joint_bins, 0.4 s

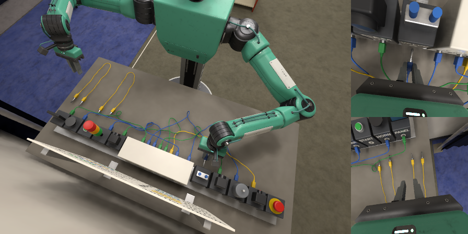R joints 98 86 -84 122 90 -90 36, 472 -445 191, 25 1 -97, 0 -100 -1, 21. L joints 69 54 -70 109 67 -87 52, 603 286 59, 26 0 -97, 0 -100 0, 14. Torso joints 567. Base. Camera 784 187 819, -38 -13 -91, -37 93 2

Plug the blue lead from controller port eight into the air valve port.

128 128 128 128 128 128 128 49 129 124 128 120 128 128 124 0 128 128 128 128
